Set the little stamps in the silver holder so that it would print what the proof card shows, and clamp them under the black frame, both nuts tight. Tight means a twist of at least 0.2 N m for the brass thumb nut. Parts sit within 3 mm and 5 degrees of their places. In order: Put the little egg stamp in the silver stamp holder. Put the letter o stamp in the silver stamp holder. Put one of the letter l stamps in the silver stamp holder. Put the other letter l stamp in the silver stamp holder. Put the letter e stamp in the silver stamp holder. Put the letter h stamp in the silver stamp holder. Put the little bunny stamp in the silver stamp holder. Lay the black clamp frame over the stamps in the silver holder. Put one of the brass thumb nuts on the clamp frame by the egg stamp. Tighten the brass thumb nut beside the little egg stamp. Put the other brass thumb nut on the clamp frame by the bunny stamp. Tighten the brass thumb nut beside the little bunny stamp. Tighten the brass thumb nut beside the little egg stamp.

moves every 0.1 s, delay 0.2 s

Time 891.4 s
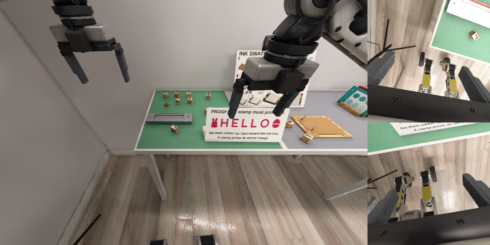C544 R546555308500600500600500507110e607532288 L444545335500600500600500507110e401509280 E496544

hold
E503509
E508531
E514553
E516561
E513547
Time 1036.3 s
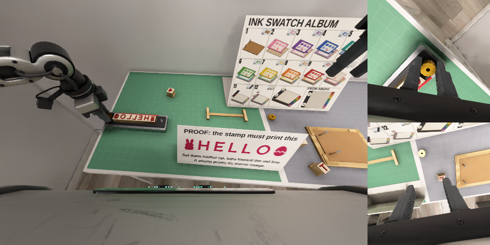C559 R593546312500600500600500498047e628519256 L430593312500600500455500589025e378521265 E500559

L500500500
hold
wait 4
L500500501500516500500
L500500502500533500500
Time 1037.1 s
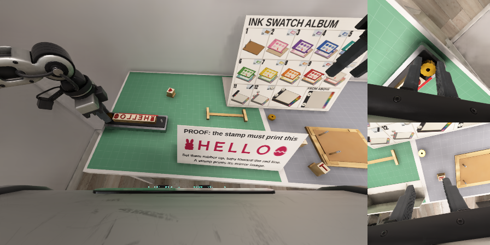C559 R593546312500600500600500498047e628519256 L430594312500600500455500589025e378521265 E500559

L500500502500539500500
L500501502500539500500
L500501502500539500500
L501501502500539500500e501497502
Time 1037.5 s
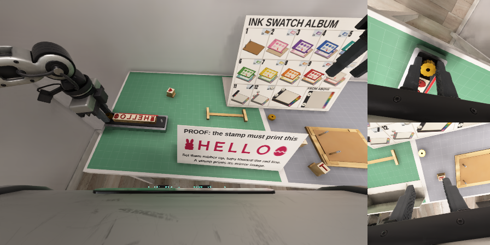C559 R593546312500600500600500498047e628519256 L430594312500600500499500600025e378521265 E500559

L501501502500540500500
L501501502500537500500
L500501501500523500500
hold
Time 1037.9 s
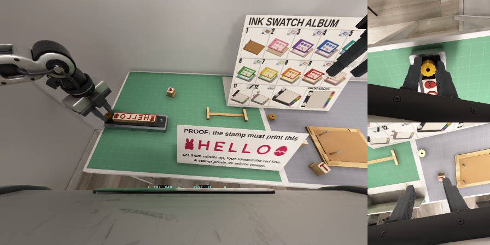C558 R593545312500600500600500498047e628519256 L430593313500600500554500584025e378520266 E500559

L500501500500501500500
hold
L500502500500500500515
L500502500500500500509
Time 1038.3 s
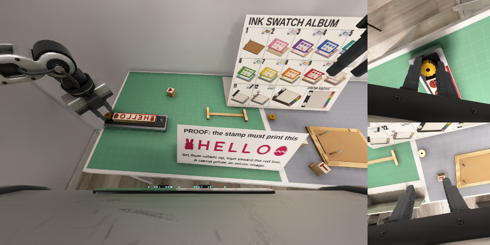C559 R593545312500600500600500498047e628519256 L430593313500600500565500576025e378520266 E500559

L500501500500497500496
L499499500500482500496
L499499499500466500500
L499500498500458500500e500498499
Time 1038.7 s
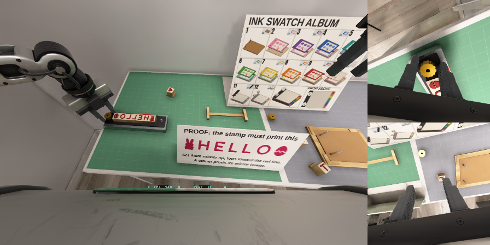C559 R593545312500600500600500498047e628519256 L430594313500600500562500579036e378521266 E500559

L500500498500456500500
L500500498500456500500
L500500498500457500500
L500500499500457500500
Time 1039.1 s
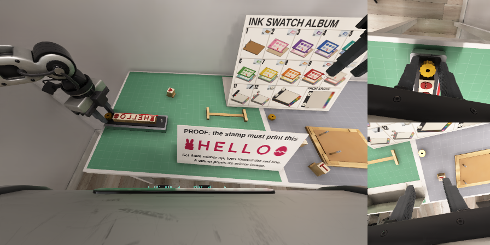C559 R593545312500600500600500498047e628519256 L430594312500600500505500600034e378521265 E500559

L500500499500460500500
L500500499500475500500
L501500500500491500500
hold
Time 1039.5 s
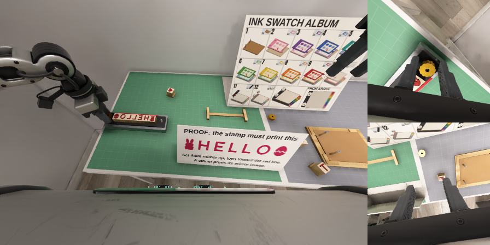C559 R593545312500600500600500498047e628519256 L429594312500600500448500585034e377522265 E500559

L500500500
L500500500500500500496
hold
L500500500500500500496
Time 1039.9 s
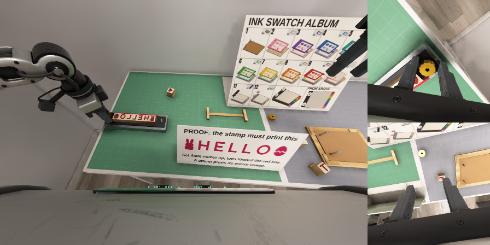C559 R593545312500600500600500498047e628519256 L430594312500600500445500584034e377522265 E500559

hold
L499500500500500500496
hold
L499500501500500500496
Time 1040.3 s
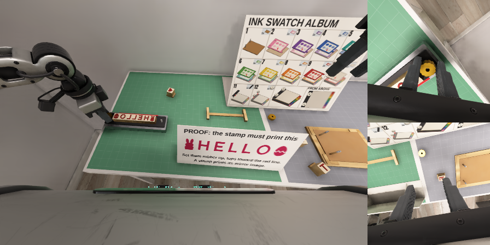C559 R593545312500600500600500498047e628519256 L430594312500600500445500584024e377522265 E500559

hold
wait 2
L499500501500518501500e501496502
L499500502500536500500
L499500502500543500500
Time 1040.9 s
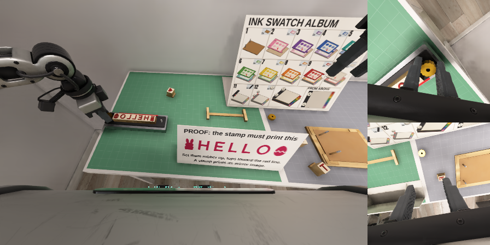C559 R593545312500600500600500498047e628519256 L430594312500600500454500589024e378521265 E500559

L499500502500543500500
L499500502500543500500
L500500502500543500500
L500500502500544500500e502497503
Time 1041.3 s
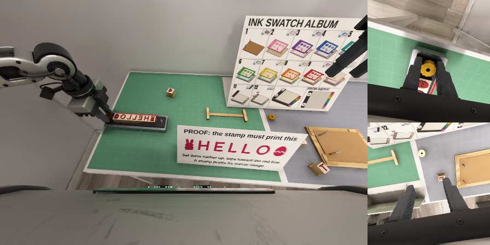C559 R593546312500600500600500498047e628520255 L430594312500600500516500599024e378522265 E500559

L500500501500541500500
L500500501500525500500
L500500500500509500500
hold
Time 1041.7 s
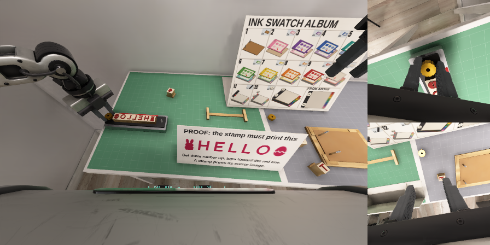C559 R593546312500600500600500498047e628520255 L430594313500600500564500577024e378521266 E500559

hold
L499500500500500500514
L499500500500500500510
L500500500
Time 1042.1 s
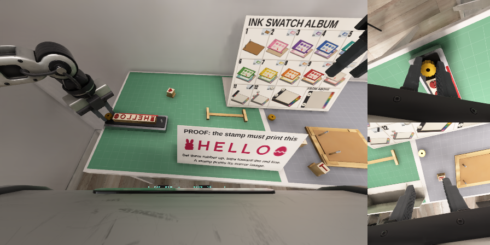C559 R593546312500600500600500498047e628520255 L430594313500600500565500576036e378521266 E500559

hold
L500500500500490500500
L499500499500473500500
L499500498500461500500
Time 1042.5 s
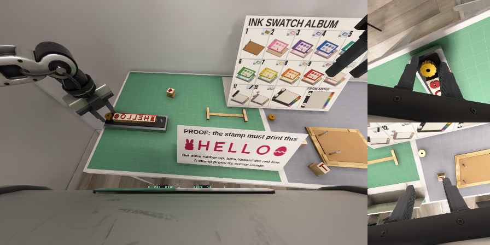C559 R593546312500600500600500498047e628520255 L430594313500600500561500579034e378521266 E500559

L500500498500457500500
L500500499500457500500e499498498
L500501499500457500500
L500500499500457501500
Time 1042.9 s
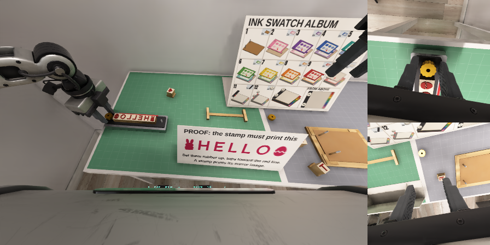C559 R593546312500600500600500498047e628520256 L429594312500600499505501600034e378521265 E500559

L500500498500457501500
L501500498500466500500
L501500499500483500500
L500500500
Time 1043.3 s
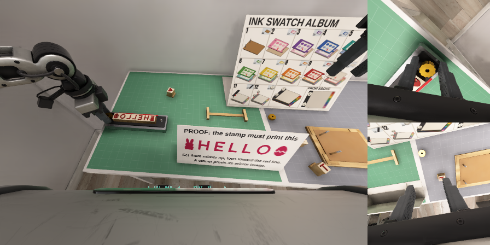C559 R593545312500600500600500498047e628519256 L430594312500600499448500586034e378521265 E500559

hold
L500500500500500500496
hold
L500500500500500500496
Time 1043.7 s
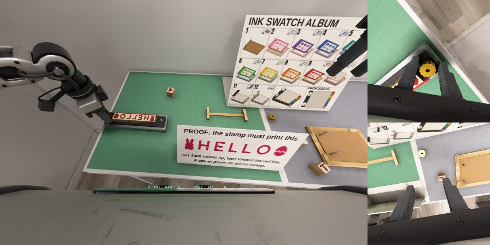C559 R593545312500600500600500498047e628519256 L430594312500600499445500583030e378521265 E500559

hold
L500500500500501500496
hold
hold
